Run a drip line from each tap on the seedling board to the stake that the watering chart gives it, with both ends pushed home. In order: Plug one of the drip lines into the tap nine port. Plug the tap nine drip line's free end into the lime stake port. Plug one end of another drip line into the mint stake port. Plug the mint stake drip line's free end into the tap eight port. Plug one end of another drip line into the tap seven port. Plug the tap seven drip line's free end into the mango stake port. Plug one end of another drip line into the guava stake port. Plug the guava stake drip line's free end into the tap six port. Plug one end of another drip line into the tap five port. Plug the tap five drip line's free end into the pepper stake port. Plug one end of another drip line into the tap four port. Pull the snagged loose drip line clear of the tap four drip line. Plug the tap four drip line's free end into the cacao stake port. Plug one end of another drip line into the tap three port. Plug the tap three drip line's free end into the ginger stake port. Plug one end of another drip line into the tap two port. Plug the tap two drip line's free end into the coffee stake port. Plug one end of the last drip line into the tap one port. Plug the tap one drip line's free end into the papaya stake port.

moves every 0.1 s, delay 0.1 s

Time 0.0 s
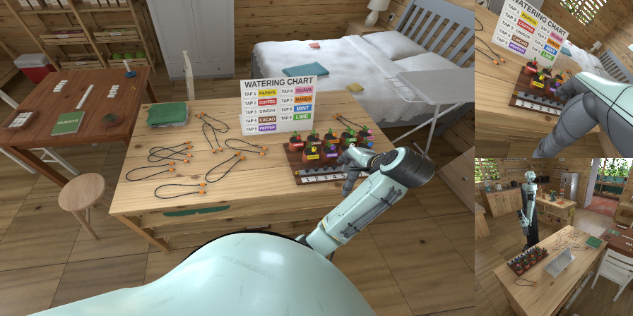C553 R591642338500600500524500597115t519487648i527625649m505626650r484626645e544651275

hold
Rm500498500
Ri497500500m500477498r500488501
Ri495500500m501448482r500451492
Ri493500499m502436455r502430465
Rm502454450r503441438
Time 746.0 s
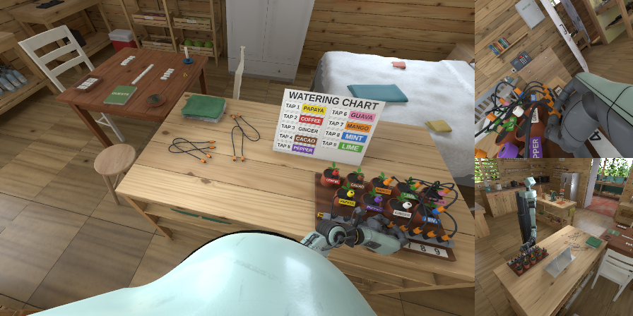C553 R635672305574530561563502422000t523543628i524569630m508554576r486552567e503667245

R499510500t502516492i504483490
R499510500t501518491i503481488
R500510500t501519491i503480488
R499510501
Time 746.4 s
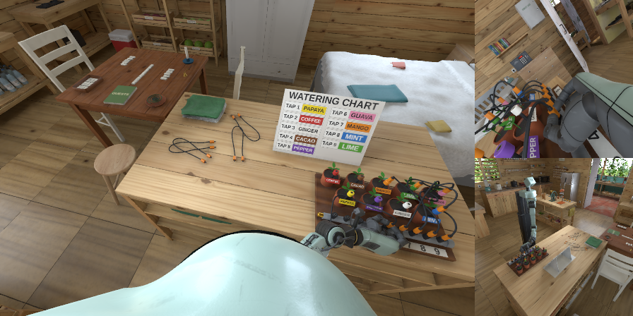C553 R635674304574530561563502422000t525542628i525569630m508554576r486552567e503667245

R500509501
R500511501
R499512501
Rt500519489i504481488
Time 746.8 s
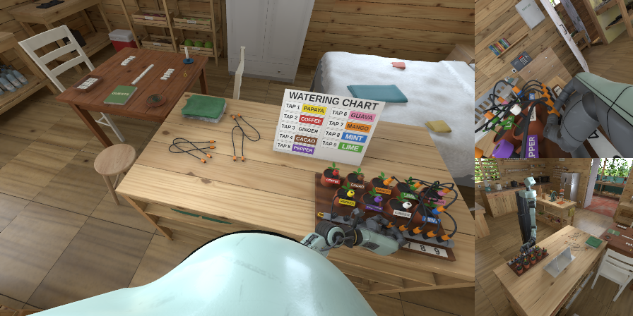C553 R635674305574530561563502422000t525543627i524569630m508554576r486552567e503667245

R500512500
R500512500
R500512500
hold
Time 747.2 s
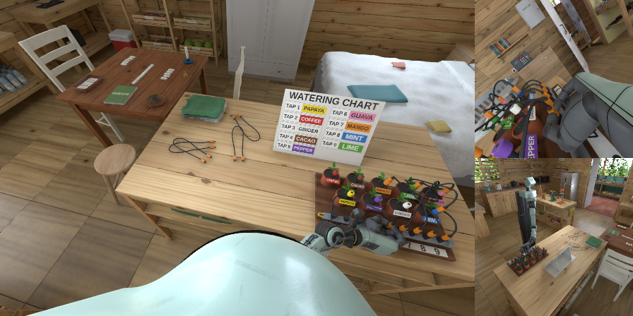C553 R635674305574530561563501423000t526543627i525569630m508554576r486552567e503667245

R500513500
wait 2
R500510500t499514493i502486492
R500508500t500504498i501495498
R500507500t500499500i501500500
R500505500
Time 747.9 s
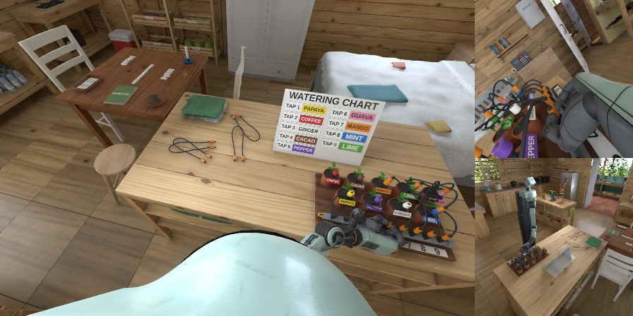C553 R635674305574530561563502422000t527543627i524569630m508554576r486552567e503667245

R501502500t499500500i500501500
R500500500t499500500
R500500500t499497500i499503499
Rt498493502i498508500m500499505r500498504
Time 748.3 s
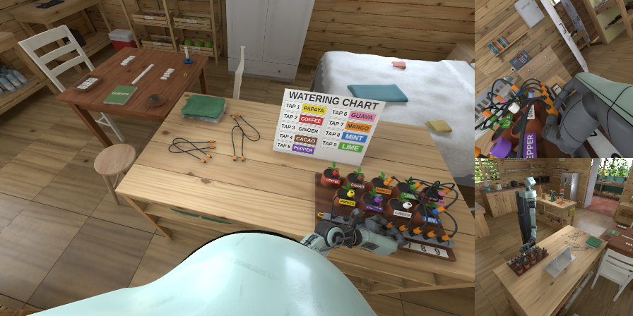C553 R634675304574531560563502422003t527540627i525571631m508554576r486552567e502667244

R499500499t496491503i498508500m500499507r500497507
R498499498t496492501i499504500m500500507r500497508
R496496497t496495500m500500507r500499507
R494494495t497498499m500500506r500500505
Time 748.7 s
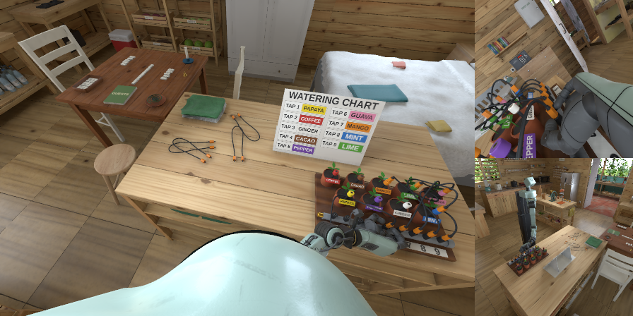C553 R634675304573531560563502422016t523531629i523579630m508553583r487548575e502667244

R492493494t499501500m500499505
R490492493t501504500m500500502
R489491492t501504500m500500502r500500501
R489490492t501503500m500500501
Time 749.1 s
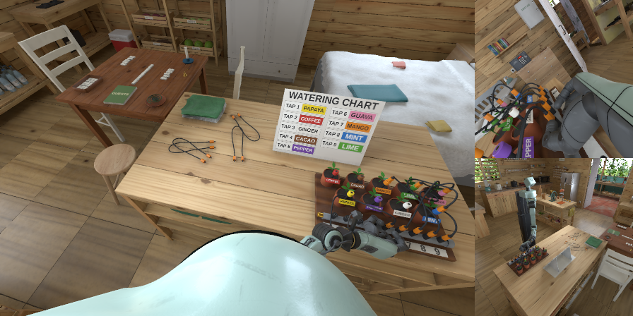C553 R630671301573531560563502422014t522532629i523578630m508553588r486548579e498667241

R491491493
R493493495
R496495496
R498498497
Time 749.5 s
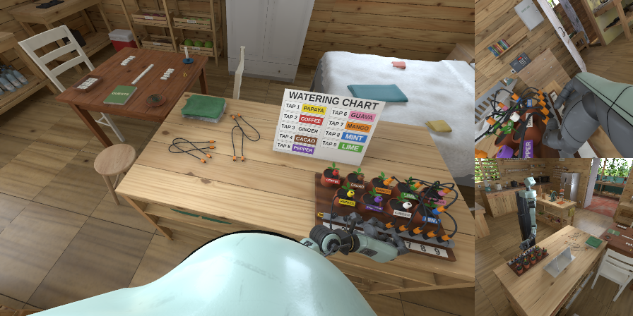C553 R626668298573531561563502422012t522534629i523578630m508553589r486548580e495667239

R499499499
hold
hold
R495498497498500501500
R490496495496501503500
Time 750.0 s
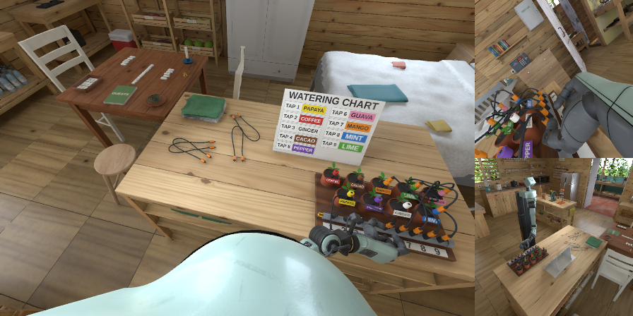C553 R626667298574531560563502422012t522534629i523578630m508553589r486548580e494667238

R485493493495502504500
R480491491493503506500
R475491489491503508500
R472492489489503510500
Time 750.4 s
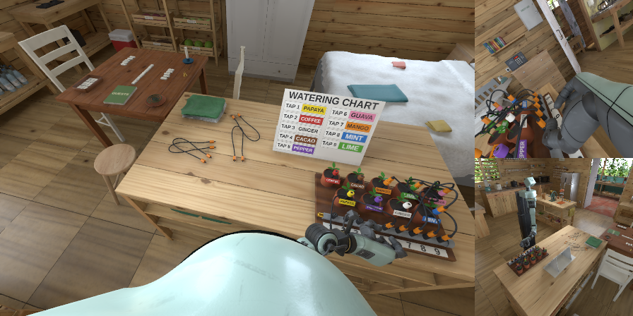C553 R619665294573540555561500420012t522534629i523578630m508553589r486548580e492667236

R470495490489502511500
R470498492489501512500
R472501494490500512500
R474503495491499512500
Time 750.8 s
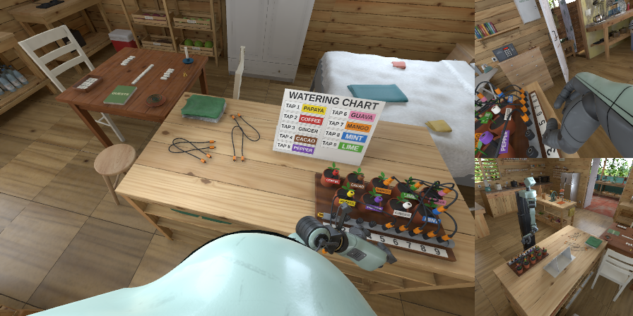C553 R606663289567559545558496419012t522534629i523578630m508553589r486548580e490667233

R474505495491499513500
R474505495491498514500
R475504496491498514500
R477504497491498514500
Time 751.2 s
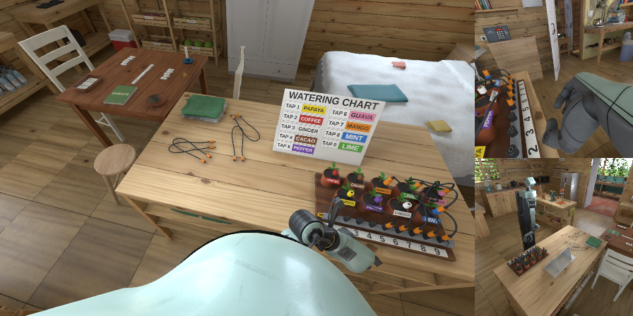C553 R593665286553576537560497420012t522534629i523578630m508553589r486548580e491667233

R480504497493499513500
R483503497494499511500
R487503498496499508500
R491502498497499506500
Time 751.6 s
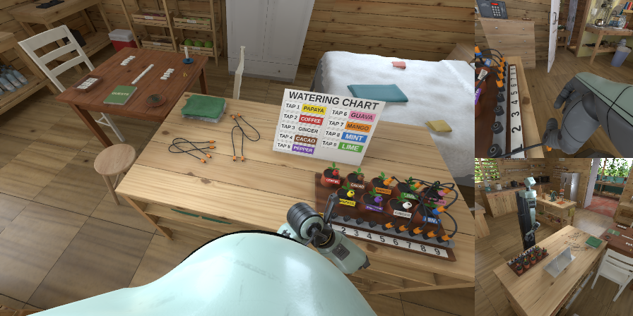C553 R583667285538588529562499422012t522534629i523578630m508553589r486548580e494667236

hold
hold
R500500500
hold
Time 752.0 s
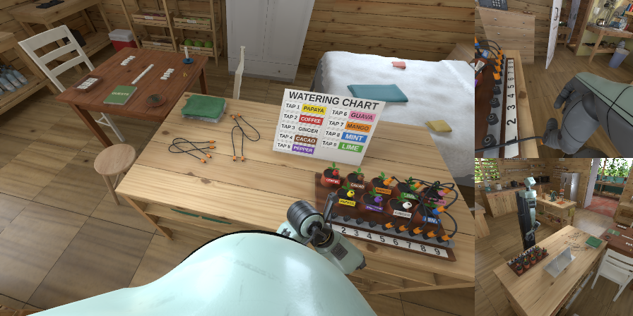C553 R581668284533590527563500422012t522534629i523578630m508553589r486548580e495667237

hold
Ri500500501
Rt500497504i498505507
Rt500485515i497519517
Rt501472520i497535518
Rt499461513i499535510
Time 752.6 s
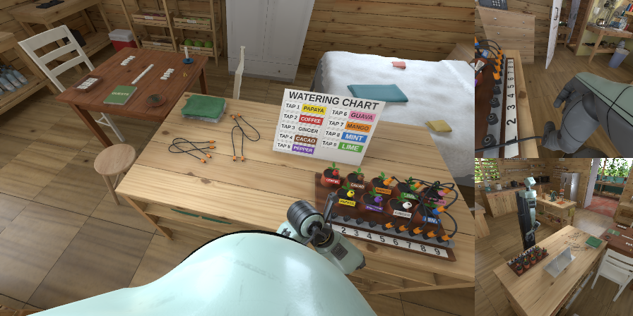C553 R581668284533591527563500422028t522525640i520592644m508553589r486548580e495667237

Rt499468503i500525500
Rt497482499
Rt498493499
hold
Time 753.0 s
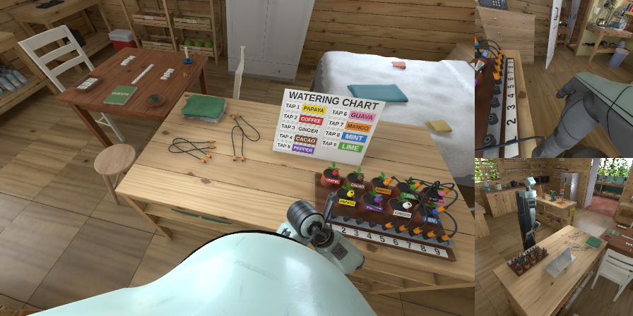C553 R581668284533591527563500422080t521488648i520623649m508553589r486548580e495667237

hold
R500501500500499500500t500501501i500498501
R500503500499499501500t500505501i500494501
R499505500499498501500t500508501i500491500
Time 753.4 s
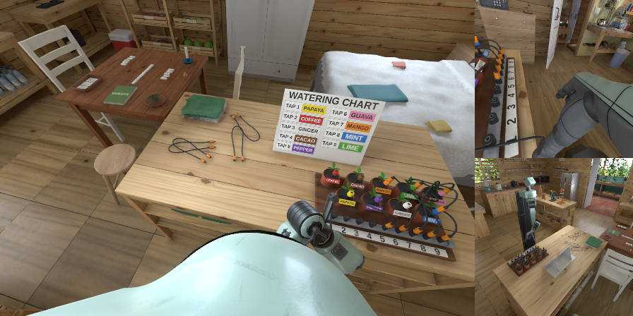C553 R581668284533591527563500423080t520487648i520621650m508553589r486548580e495667237

R499506501499497501500t500510501i500490500
R499508501498497502500t500509501i500491500
R498509501497496502500t500507499i500490500
R498509500498496502500t500506499i500489500
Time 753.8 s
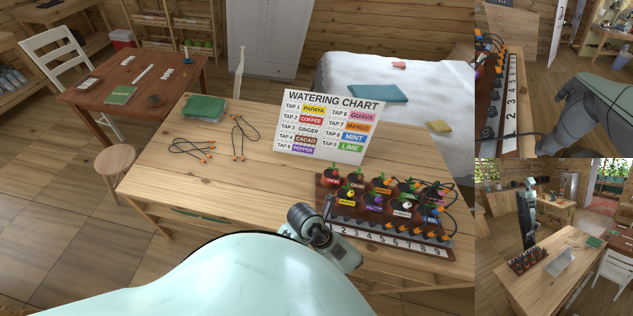C553 R580671284529592526567500425061t520500650i520608650m508553589r486548580e494667236

R498510500498496502500t499508499i499489500
R498510500498496502500t499509500i499490500
R498509501498496502500t500510500i500490500
R498509501498496502500t500511500i500489500
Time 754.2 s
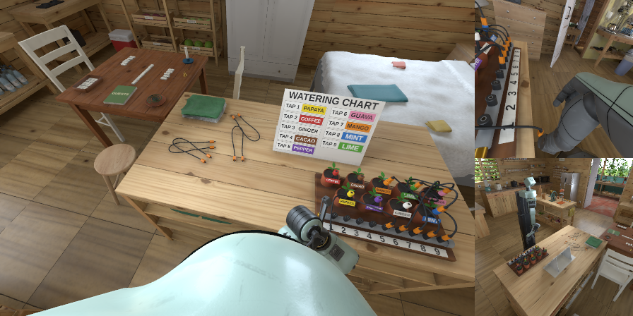C553 R579676284525594524571500430045t519510649i519594650m508553589r486548580e493667234

R499509500498496502500t500510500i501489500
R499510500498496502500t500510500i501489500
R499510501498496502500t500510500i501494500
R499508501499496502500t500510500i500495500
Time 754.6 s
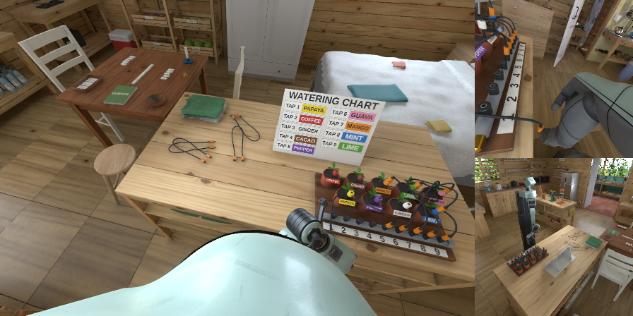C553 R578680285520595523576500434025t519522649i520581650m508552589r486548580e491667232

R499506500499497501500t500511500
R499505500499498501500t501507499i501490498m500500499r500500499
R499504501t500500499i500499500m500500501r500500501
Rt500501500m500500501r500500501
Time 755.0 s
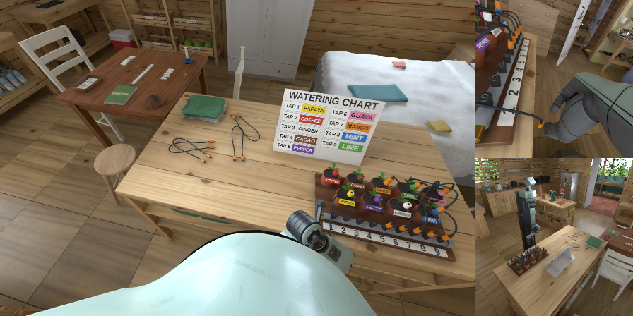C553 R578683285517596522578500438010t520534648i521574649m508552589r486548579e490666231

Rm500500501
hold
Ri500501500r500500499
Rt500501500
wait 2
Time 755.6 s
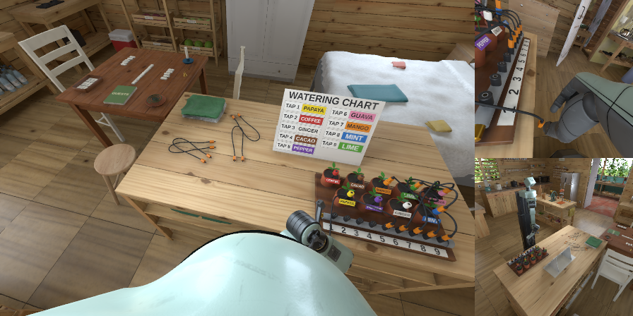C553 R578683285517596522578500438011t520534649i521577650m508552590r486548580e490666231

R500501500500499500500
R501502500
R501503500500498500500
R501504501499497500500
R501505501499497501500
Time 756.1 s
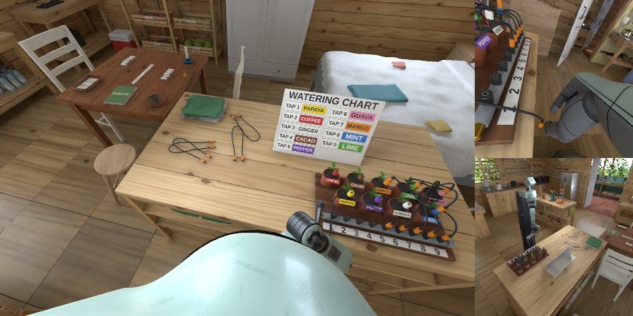C553 R578684285517596522579500439011t520534649i521577650m508552590r486548579e490666231

R501505501499497501500
R501505501500497500500
R501506501500498500500
R501506501499498501500
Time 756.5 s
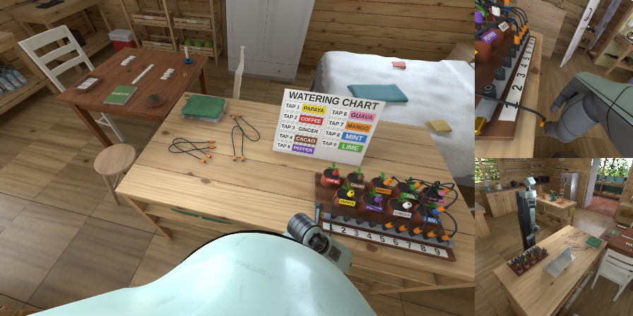C553 R579686286515596522582500443011t520534649i521577650m508552590r487548579e489666230

R501505501499497501500
R501505501500497500500
R501505501500498500500
R501505501
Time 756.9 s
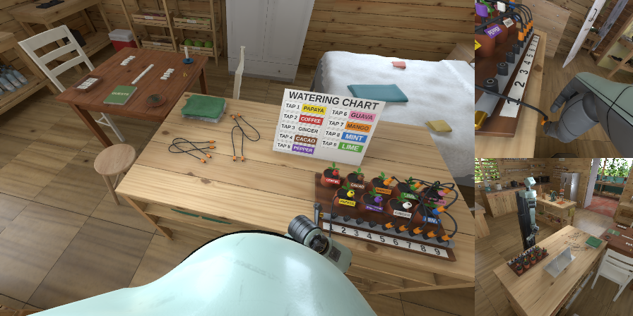C553 R579689286513597521584501446011t520534649i521577650m508552590r486548579e488666230

R501505501500499500500
R501506501
R502506501500499500500
R502505501
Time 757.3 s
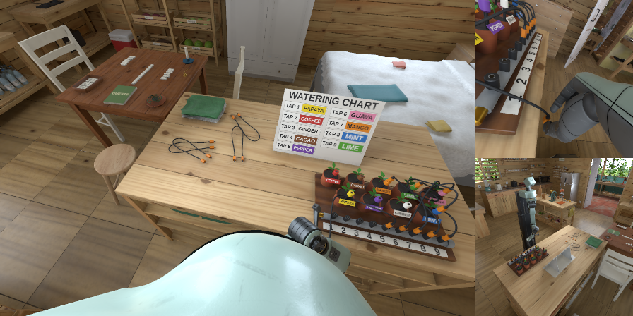C553 R579691286512597521585501447011t520534649i521577650m508552590r486548579e488666230

R501505501
R501505501
R501505501
R500504501
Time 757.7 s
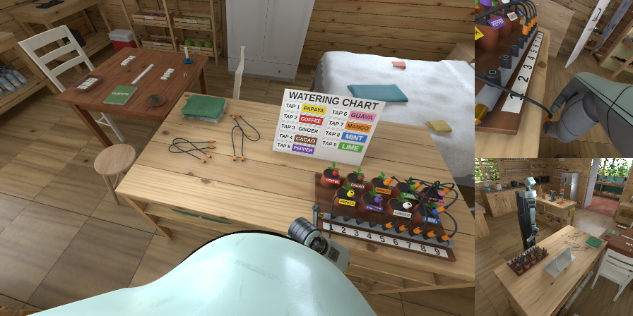C553 R580694287512597521585501448011t520534649i521577650m508552590r486548579e487666230

R500502501
hold
R500500500
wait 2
Rt499503500i500497500
Rt500505500i501495500
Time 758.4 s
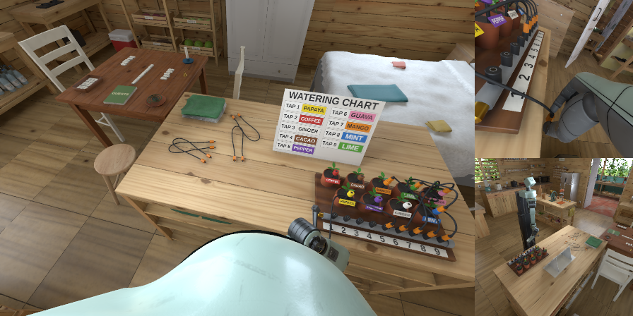C553 R580695287512597522585501448011t520535649i521577650m508552590r486548579e487666230

R500500501t500505500i501495500
Rt500505500i500494500
Rt500505500i500495500
Rt500502499i500498499
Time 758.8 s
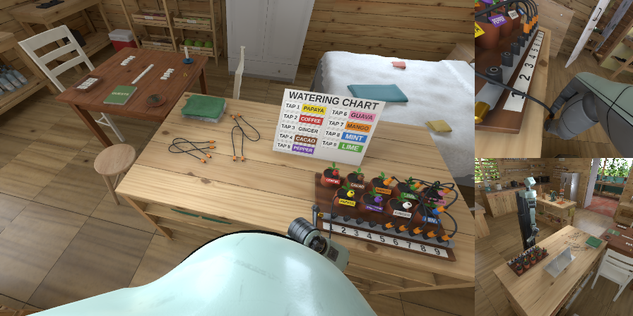C553 R580695287512597522585501448003t519540649i521572651m508552590r486548579e487666230

Rt501507497i501493497m500500498r500500499
Rt501513495i502487495m500499496r500500496
Rt502515495i503485495
Rt502514496m500500496r500500496
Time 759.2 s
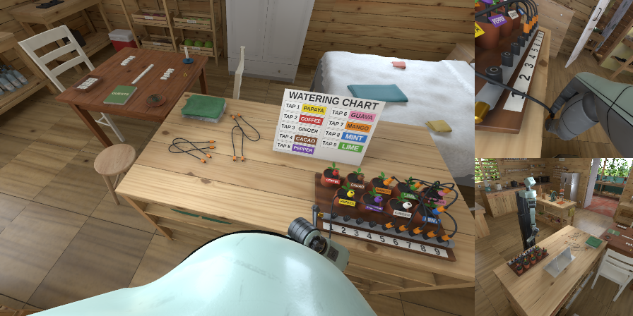C553 R580695287512597522585501448001t518541648i521570650m508552587r487548577e488666230

Rm500500496r500500497
Ri501488496m500500496r500500497
Rm500500496r500501497
hold
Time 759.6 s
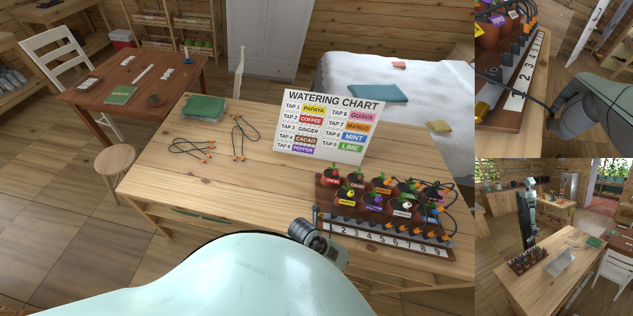C553 R580695287512597522585501448000t518543648i522569650m508552582r487548573e488666230

Rt504513496m500500496r500501497
hold
Rm500500497r500501497
hold
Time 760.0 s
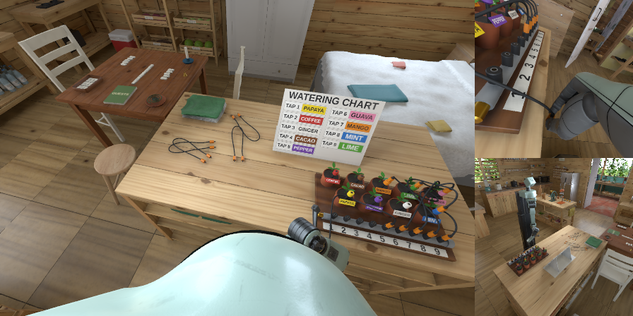C553 R580695287512597522585501448000t518542648i522569650m508552578r486550570e488666230

Rm500501498r500502498
hold
hold
R500496500500500499500t505516495i503486494m500501500
R500490501501500499500t505521493i503480492
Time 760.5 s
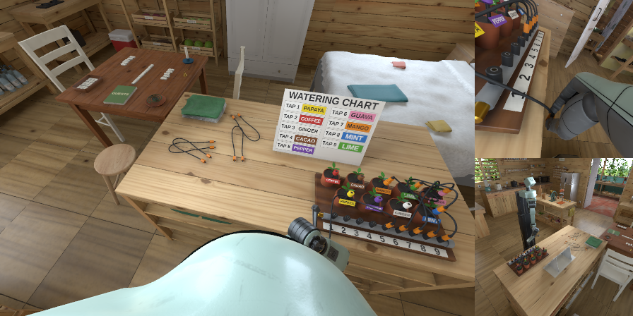C553 R580695287512597522585501448000t518542648i522569650m508553576r486552567e488666230

R500484503503499498500t505522492i503480491
R500479505504499497500t505523492i504479492
R500474507504499497500i504479491
R500469509504499496500
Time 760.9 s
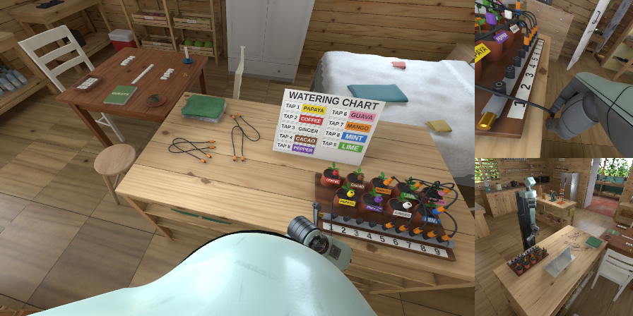C553 R580687289516595526586500449000t519543648i522569649m508554576r486552567e488666230

R500469512505498496500i503478491
R500471514505497496500
R499472516505497497500
R499472519505497497500
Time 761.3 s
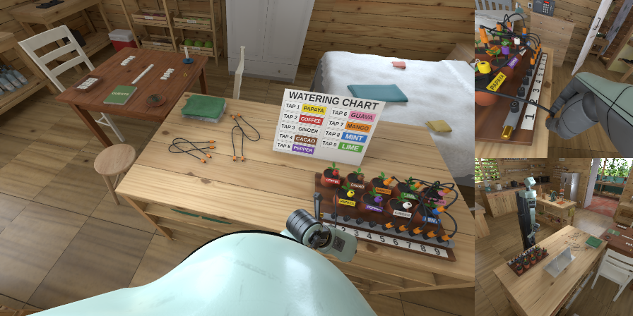C553 R581673295521592533587498452000t519544648i522569649m508554576r486552567e491666232

R500474520505497497500
R502475521505497497500
R503474523505497497500
R503474524505497497500
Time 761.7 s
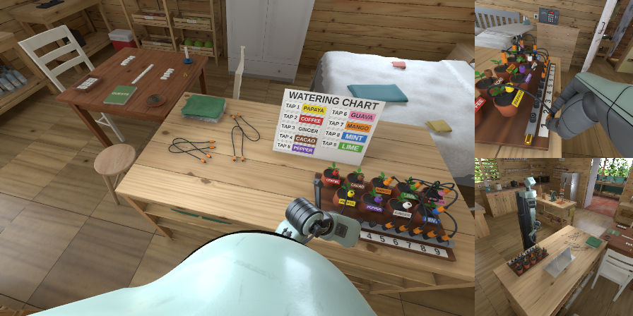C553 R581661305523588541589497455000t519544648i522569649m508554576r486552567e497667238

R504475523505497498500
R505476523504498498500
R505477524504498498500
R505478524504498499500t503523491i504477490m500500499
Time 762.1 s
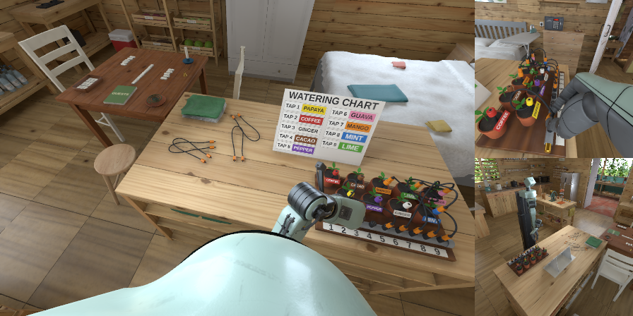C553 R583650315525584547591496458000t519544648i522569649m508554576r486552567e504667249

R506478524504498499500
R507477523504498498500
R508476521504499498500
R509476519504500499500
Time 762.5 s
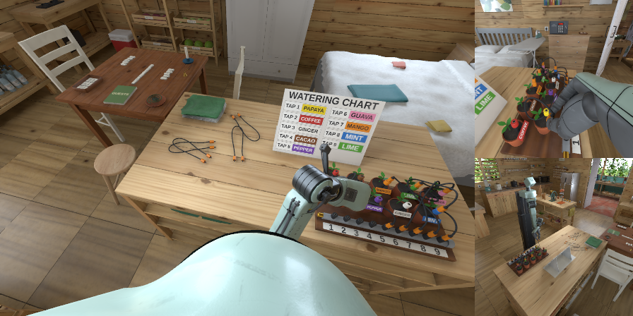C553 R586640326526581553592497460000t517544647i522569649m508554575r486552567e512665260

R511475518504500499500
R513474516504501498500
R515473514503502498500
R516472512503502499500
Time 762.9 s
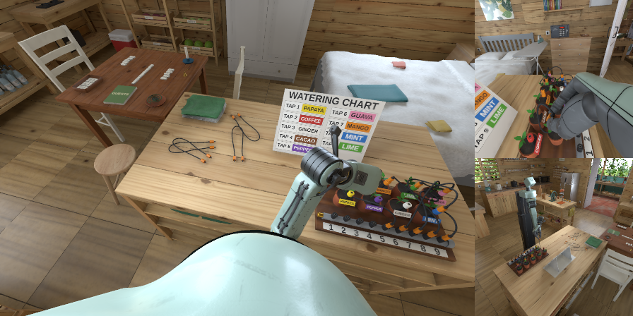C553 R591628334528577557591497459000t516544647i522569649m508554575r486552567e519661272

R517473509503502499500
R519473507503503499500
R521474504503503499500
R523476502502504499500
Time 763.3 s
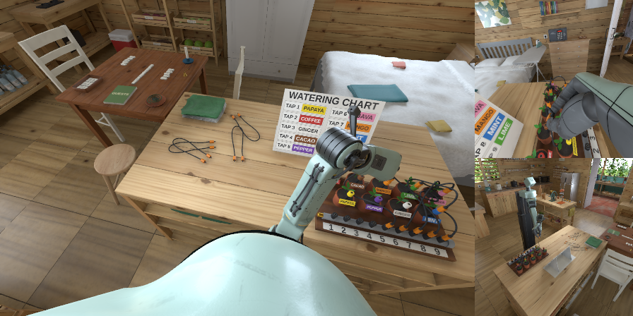C553 R600616338531575559589498455000t516544647i522569649m508554575r486552567e529654283

R525478498501505500500
R526479495501505500500
R524483493500505500500
R520485491500505500500
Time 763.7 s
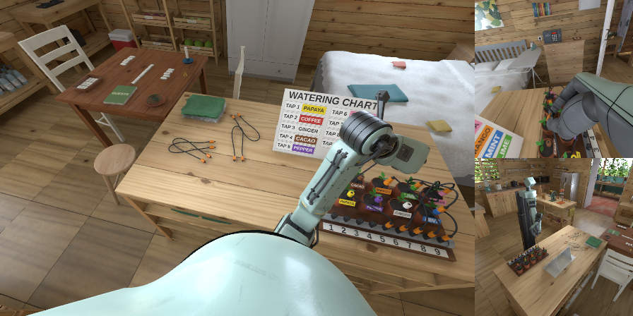C553 R611608336534574557586499449000t516544647i522569649m508554575r486552567e539647290

R515486492501504499500
R510484492501503499500
R506485494
hold
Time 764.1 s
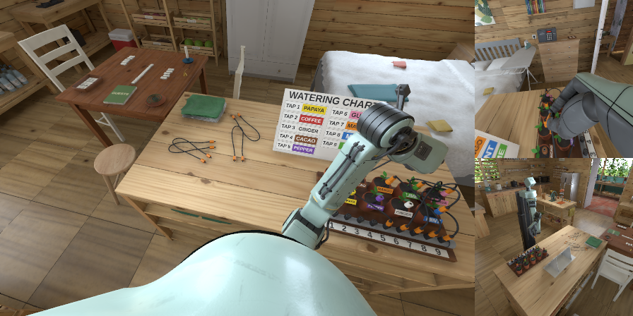C553 R616605334535576555584501445000t516544647i522569649m508554575r486552567e545643291

R500491496
hold
hold
hold
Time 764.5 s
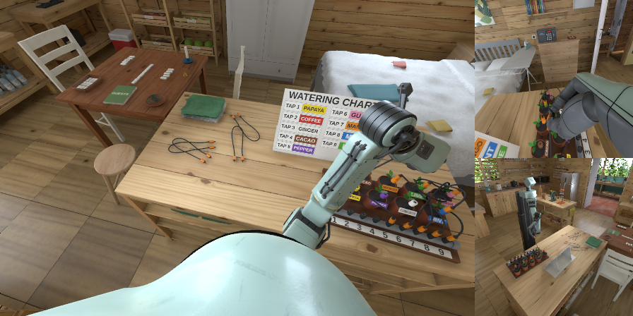C553 R616605334535576555584501445000t516544647i522569649m508554575r486552567e545642292

hold
hold
hold
hold
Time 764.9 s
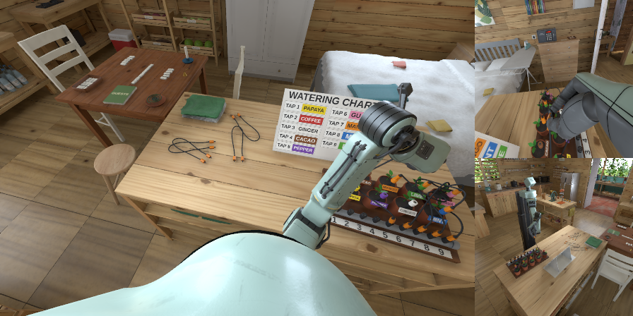C553 R616605334535576555584501445000t516544647i522569649m508554575r486552567e545642292

hold
hold
hold
hold
hold
